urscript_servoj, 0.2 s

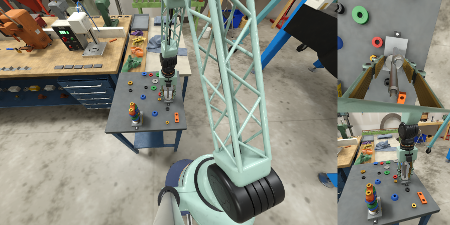R joints -16 45 121 0 13 16, 654 180 50, 1 0 -100, -1 -100 0, 67. Torso joints 260. Camera 48 207 793, 51 -3 -86, -5 -100 0
servoj([-0.2801, 0.7871, 2.1161, 0.0040, 0.2318, 0.2814])
rq_move(157)
set_torso([0.260])

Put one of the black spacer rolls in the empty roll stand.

servoj([-0.2805, 0.7587, 2.1188, 0.0036, 0.2576, 0.2822])
